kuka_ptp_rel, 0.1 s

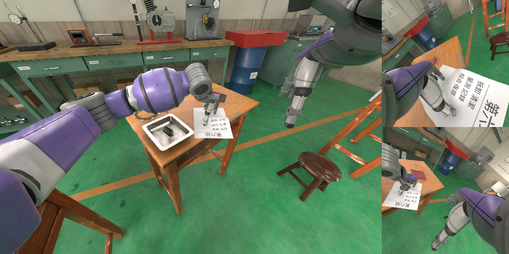R joints 138 30 -66 116 -108 108 -103, 511 -48 957, 0 0 -100, 100 0 0, 96, tips 15 -12 123, 21 106 124, 4 106 125, -13 107 122. L joints 110 41 -67 95 50 -74 46, 657 149 764, 0 0 -100, -100 10 -1, 53, tips 13 0 124, 15 -93 126, 6 -44 73, -10 -41 65. Torso joints 213. Head 25 42. Camera 218 36 1099, 68 32 -66, 43 -90 0

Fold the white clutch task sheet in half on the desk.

L: PTP_REL {A1 -0.25, A2 -0.52, A3 0.17, A4 0.46, A5 -1.60, A6 -2.19, A7 4.05}
L: GRIP(51.6)
